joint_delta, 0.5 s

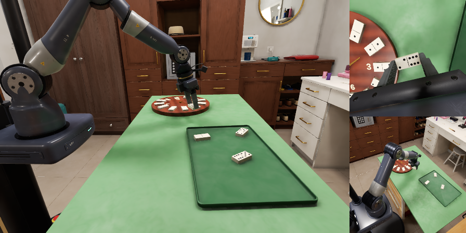R joints -24 49 73 3 43 -5, 591 242 71, 23 13 -96, 45 -89 -2, 53. Torso joints 505. Base. Camera 583 -564 316, -9 93 -35, 100 8 -4

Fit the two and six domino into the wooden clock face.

R371503496487493565490 B500500500
